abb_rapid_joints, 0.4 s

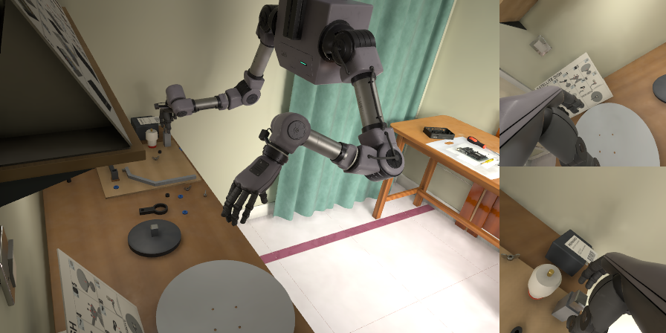R joints 0 19 87 -18 -87 91, 389 -502 102, -1 0 -100, -1 -100 0, 54, tips 15 12 124, 24 81 125, 5 81 125, -11 40 66, -27 37 60. L joints -1 43 124 26 -82 33, 461 420 306, 0 0 -100, -98 -20 0, 96, tips 15 12 123, 26 -105 124, 5 -106 125, -16 -106 122, -40 -102 103. Torso joints 630. Base. Camera 844 1066 857, -44 -75 -50, -88 46 9
T_ROB_R: MoveAbsJ [-0.4,18.6,87.0,-18.3,-87.2,91.2], vmax, fine, tool0;
T_ROB_R: g_MoveTo 54.2;
T_ROB_R: Set_thumb [14.7,12.1,124.2];
T_ROB_R: Set_index [23.6,81.2,125.4];
T_ROB_R: Set_middle [5.0,81.3,125.3];
T_ROB_R: Set_ring [-11.3,40.0,66.1];
T_ROB_R: Set_little [-27.0,37.4,59.6];
T_ROB_L: MoveAbsJ [-1.5,42.7,124.0,26.4,-82.2,32.7], vmax, fine, tool0;
T_ROB_L: g_MoveTo 96.0;
T_ROB_L: Set_thumb [15.0,12.0,123.1];
T_ROB_L: Set_index [25.9,-105.4,124.4];
T_ROB_L: Set_middle [5.0,-106.2,125.3];
T_ROB_L: Set_ring [-16.1,-106.4,121.7];
T_ROB_L: Set_little [-39.7,-102.0,103.2];
Set_torso [630.0];
Set_base [0.0,0.0,0.0];

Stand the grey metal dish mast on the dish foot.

T_ROB_R: MoveAbsJ [0.5,16.9,79.1,-20.4,-80.5,93.7], vmax, fine, tool0;
T_ROB_R: g_MoveTo 54.0;
T_ROB_R: Set_thumb [14.6,11.9,124.1];
T_ROB_R: Set_index [23.6,80.8,125.6];
T_ROB_R: Set_middle [5.0,81.2,125.2];
T_ROB_R: Set_ring [-11.3,40.5,66.1];
T_ROB_R: Set_little [-26.8,37.3,58.9];
Set_base [0.1,0.1,0.0];
